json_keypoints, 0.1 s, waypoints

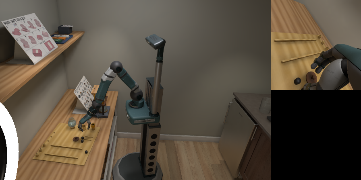R 518 123 153, 0 0 -100, 98 22 0, 36, tips 15 21 125, 23 72 125, 6 72 125. Base. Camera 416 1514 1252, -20 -86 -47, -98 20 4
{"arm": {"points": [518.7, 122.6, 273.2, 491.1, 116.9, 153.3, 545.4, 129.2, 153.1], "thumb": [15.1, 21.5, 124.5], "index": [23.4, 72.3, 124.9], "middle": [6.3, 71.9, 125.0]}, "base": [0.0, 0.0, 0.000]}

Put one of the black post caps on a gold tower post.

{"arm": {"points": [513.1, 195.4, 243.2, 486.8, 185.9, 123.3, 538.3, 205.7, 123.1], "thumb": [15.2, 20.7, 124.0], "index": [23.4, 72.5, 125.0], "middle": [6.4, 72.5, 124.9]}}
